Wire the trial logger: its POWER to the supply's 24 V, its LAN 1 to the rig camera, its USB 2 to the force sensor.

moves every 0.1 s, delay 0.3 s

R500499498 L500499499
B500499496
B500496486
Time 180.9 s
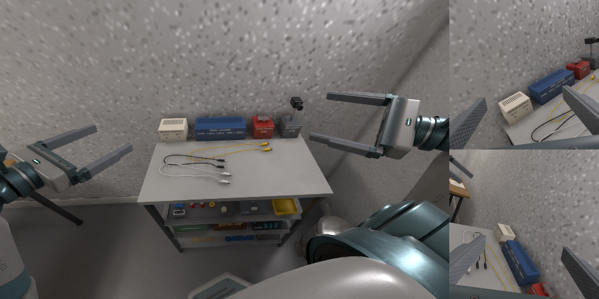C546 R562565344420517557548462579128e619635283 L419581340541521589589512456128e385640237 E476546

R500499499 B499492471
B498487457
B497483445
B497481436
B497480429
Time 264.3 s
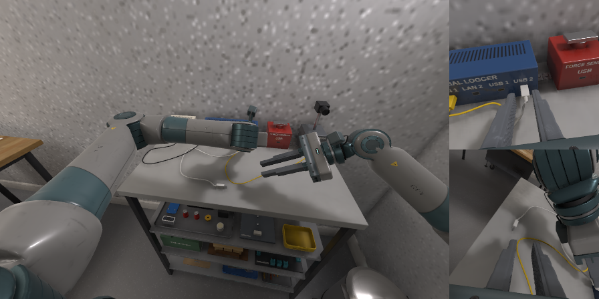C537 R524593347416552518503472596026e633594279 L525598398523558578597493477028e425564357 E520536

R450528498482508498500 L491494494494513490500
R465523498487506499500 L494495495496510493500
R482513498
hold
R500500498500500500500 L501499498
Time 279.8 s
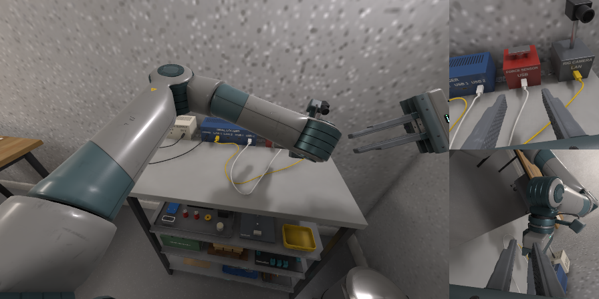C537 R577559334408538501471429564026e647583265 L554584375514555582599500483060e468532354 E520536

hold
hold
L498499499
hold
hold
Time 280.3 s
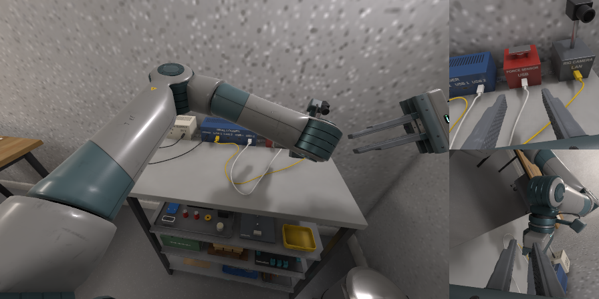C537 R577559334408538501471429564026e647583265 L554584375514556582599500484060e468532354 E520536

hold
hold
hold
hold
hold
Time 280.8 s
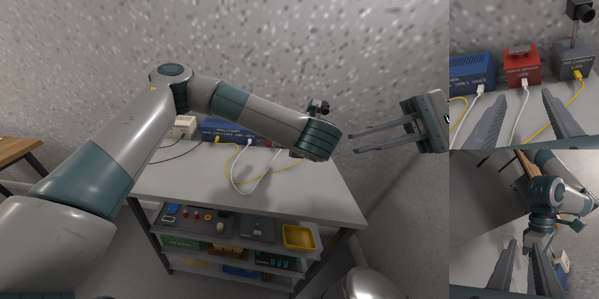C537 R577559334408538501471429564026e647583265 L553584375514556582599500484060e468532354 E520536

done
